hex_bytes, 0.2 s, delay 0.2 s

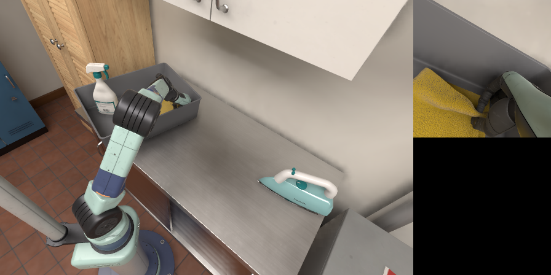R -70 780 851, -9 99 11, 88 3 47, 19, tips 15 24 125, 20 37 110, 4 80 126, -13 76 122, -29 85 110. Camera 807, 6 76 65, 100 -8 0

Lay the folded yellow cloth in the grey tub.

800800800800800800C9A8008008008008668337FF7E881A800800800800800800
